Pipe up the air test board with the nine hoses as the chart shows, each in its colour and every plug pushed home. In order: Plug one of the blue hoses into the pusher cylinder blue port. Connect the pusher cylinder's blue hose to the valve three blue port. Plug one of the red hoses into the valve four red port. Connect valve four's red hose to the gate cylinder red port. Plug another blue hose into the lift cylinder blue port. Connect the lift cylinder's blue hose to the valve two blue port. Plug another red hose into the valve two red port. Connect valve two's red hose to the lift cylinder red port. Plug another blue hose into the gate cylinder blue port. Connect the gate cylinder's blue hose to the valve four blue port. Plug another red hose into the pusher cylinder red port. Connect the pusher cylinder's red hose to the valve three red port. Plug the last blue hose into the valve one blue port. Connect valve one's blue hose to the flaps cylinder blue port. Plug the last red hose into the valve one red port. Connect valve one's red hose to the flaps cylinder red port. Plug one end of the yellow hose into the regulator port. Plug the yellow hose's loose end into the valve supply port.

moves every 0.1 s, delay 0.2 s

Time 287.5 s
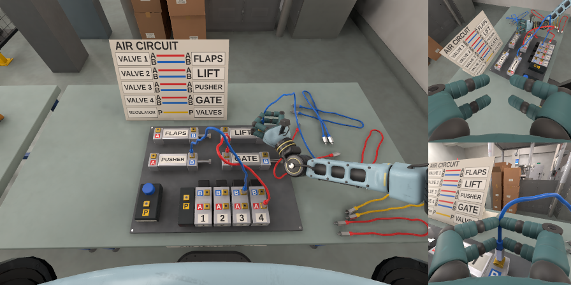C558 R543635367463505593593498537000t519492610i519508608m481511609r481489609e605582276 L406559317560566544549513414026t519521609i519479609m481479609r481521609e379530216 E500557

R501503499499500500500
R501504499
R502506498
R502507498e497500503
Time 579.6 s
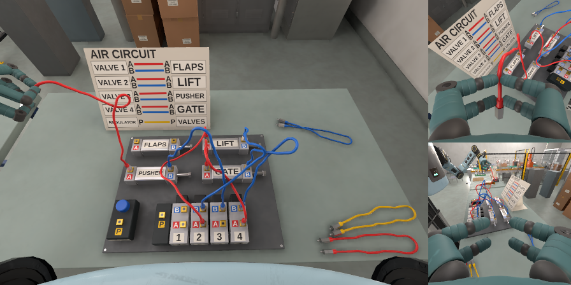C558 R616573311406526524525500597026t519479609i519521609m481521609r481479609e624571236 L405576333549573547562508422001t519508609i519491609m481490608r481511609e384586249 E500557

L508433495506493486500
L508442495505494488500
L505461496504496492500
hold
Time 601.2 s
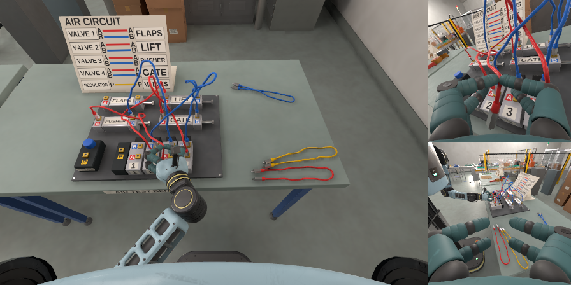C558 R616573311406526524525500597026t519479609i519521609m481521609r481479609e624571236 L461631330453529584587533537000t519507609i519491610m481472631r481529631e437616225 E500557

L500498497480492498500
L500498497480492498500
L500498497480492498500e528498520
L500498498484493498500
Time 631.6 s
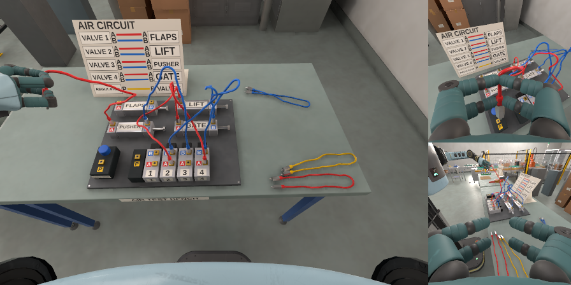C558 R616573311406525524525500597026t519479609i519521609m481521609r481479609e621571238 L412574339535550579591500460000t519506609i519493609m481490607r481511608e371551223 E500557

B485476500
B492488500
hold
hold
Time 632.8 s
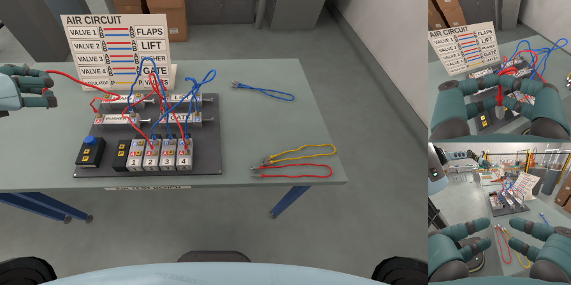C558 R616573311406526524525500597026t519479609i519521609m481521609r481479609e624571236 L412574339535550579591500460000t519506609i519493609m481490607r481511608e374551222 E500557

hold
hold
Re500500500 Le500492500
Le501484499
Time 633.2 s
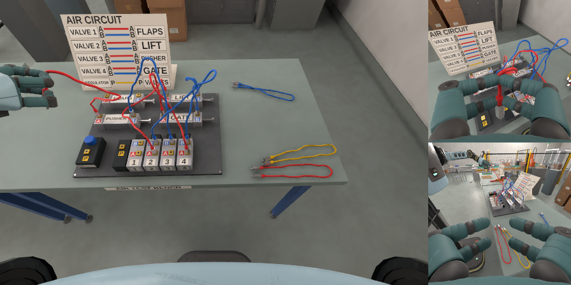C558 R616573311406526524525500597026t519479609i519521609m481521609r481479609e624570236 L412574339535550579591500460000t519506609i519493609m481490607r481511608e374551221 E500557

Le501478499
Le501477499
Le502475501
Le503473502
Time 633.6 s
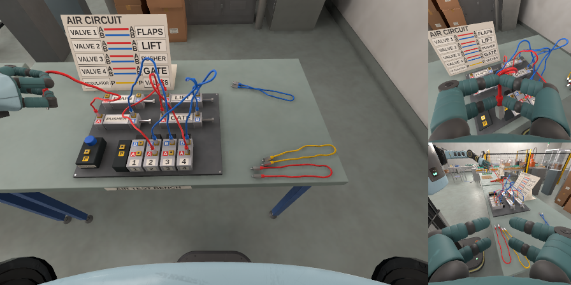C558 R616573311406526524525500597026t519479609i519521609m481521609r481479609e624570236 L412574339535550579591500460000t519506609i519493609m481490607r481511608e374547221 E500557

Le504472503
Le504474501
L500500499e505475504
L507504502505500498500e503481506
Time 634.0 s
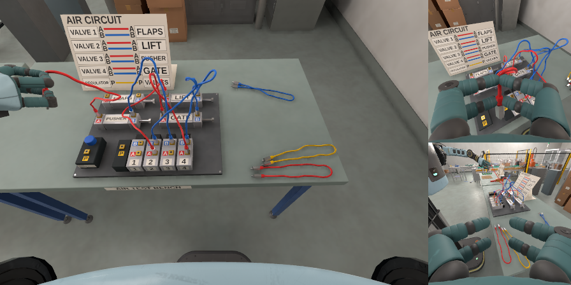C558 R616573311406526524525500597026t519479609i519521609m481521609r481479609e624570236 L412574339535550579591500460000t519506609i519493609m481490607r481511608e375538222 E500557

L516509505510499497500
L525512505514499496500
L532514502516500495500e508464533
L538515498516500495500
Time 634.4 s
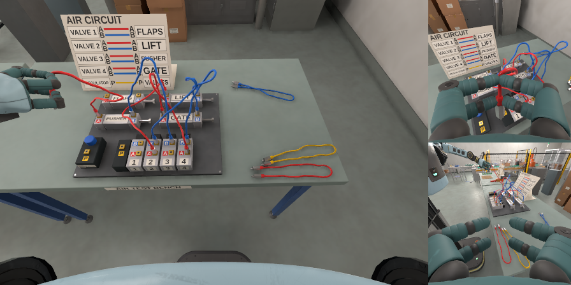C558 R616573311407526524525500597026t519479609i519521609m481521609r481479609e624571236 L415576341535544583592501460000t519506609i519493609m481490607r481511608e376530224 E500557

L539515494516500495500
L539516490516501495500
L539516487516505493500
L541518484516508492500
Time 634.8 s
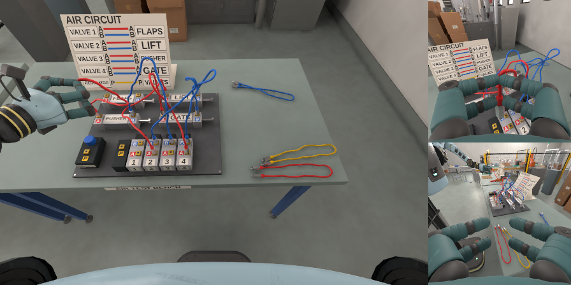C558 R616573311406526524525500597026t519479609i519521609m481521609r481479609e624570236 L428580340537526589592503461000t519506609i519493609m481490607r481511608e378520235 E500557

L543521484516510491500
L546526485515508491500
L547532486514504492500
L544536488510497493500
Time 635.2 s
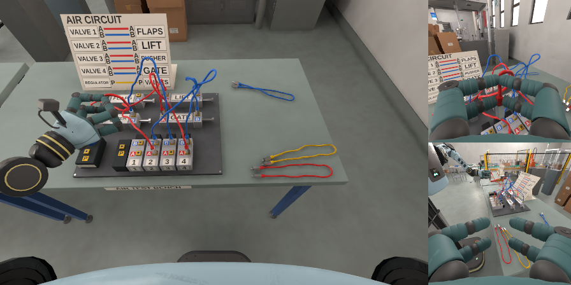C558 R616573311407526524525500597026t519479609i519521609m481521609r481479609e624570236 L442587336546505589589503454000t519506609i519493609m481490607r481511608e373536242 E500557

L539538490507492495500
L532537492503487496500
L526534495500484498500e530571493
L519532498497481499500
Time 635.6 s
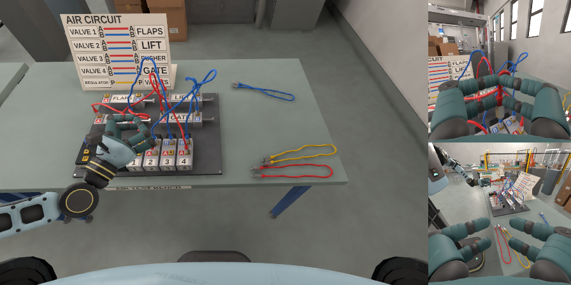C558 R616573311407526524525500597026t519479609i519521609m481521609r481479609e624570235 L457599332542491590591501458000t519506609i519493609m481490607r481511608e375567245 E500557

L514531500494480500500t500491493
L510530502492479501500
L507530505489478501500
L505536510490482501500
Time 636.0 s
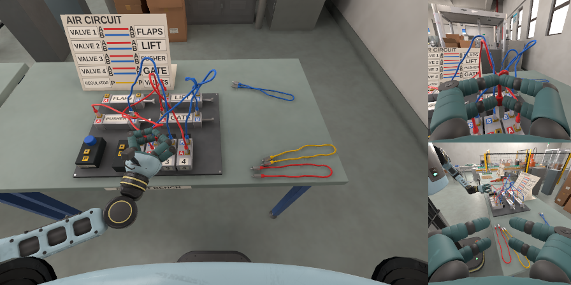C558 R616573311407526524525500597026t519479609i519521609m481521609r481479609e624570236 L463610332521493598598499479000t519506609i519493609m481490607r481511608e386590243 E500557

L503542515492487501500
L501541520
L499534523497497500500
L498522519
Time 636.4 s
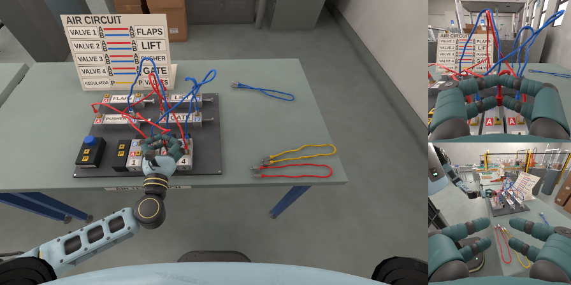C558 R616573311406526525525500597026t519479609i519521609m481521609r481479609e624570236 L464623336501503600600500499000t519506609i519493609m481490607r481511608e399604242 E500557

hold
hold
hold
hold
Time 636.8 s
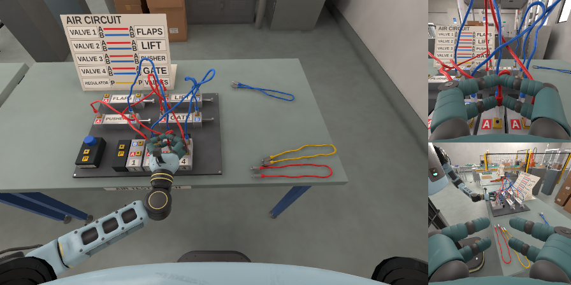C558 R616573311406526524525500597026t519479609i519521609m481521609r481479609e624571235 L464631342499505600600500501000t519506609i519493609m481490607r481511608e404607245 E500557

hold
hold
hold
hold
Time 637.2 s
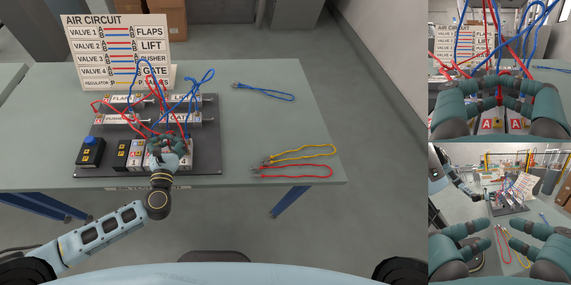C558 R616573311406526524525500597026t519479609i519521609m481521609r481479609e624571236 L464631342499505600600500501000t519506609i519493609m481490607r481511608e404607245 E500557

L498503499504500502500
L498506498508500503500
L498508498511500504500
L498508498511500504500
L498507498508500503500
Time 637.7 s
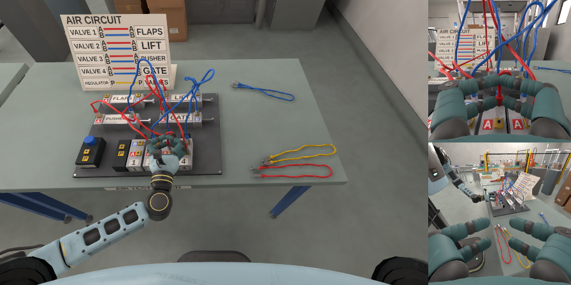C558 R616573311406526524525500597026t519479609i519521609m481521609r481479609e624571236 L464632342499500600600502501000t519506609i519493609m481490607r481511608e405608245 E500557

L499506498
L499505499e501500504
L499504499
hold
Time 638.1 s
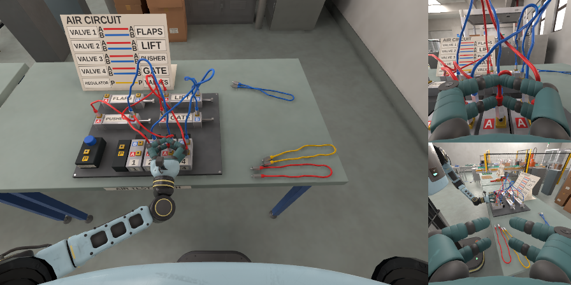C558 R616573311406526524525500597026t519479609i519521609m481521609r481479609e624571236 L464634342499491600600506501000t519506609i519493609m481490607r481511608e407609246 E500557

L499503499
hold
hold
hold
Lt500488490i500518484m500514489r500485487
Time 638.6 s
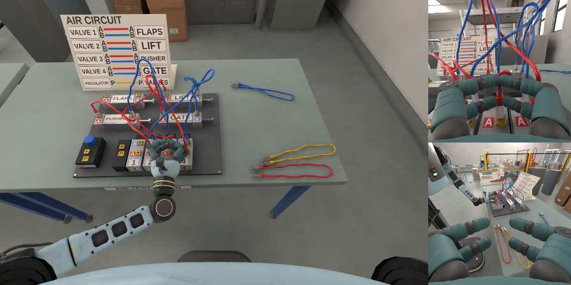C558 R616573311406526524525500597026t519479609i519521609m481521609r481479609e624571236 L464635342499491600600505501000t519506609i519493609m481490607r481511608e407609247 E500557

Lt500488489i500518482m500515488r500484486
L499503499500501499500
L499504498i500518482
L499505498
L499506498
L499507498
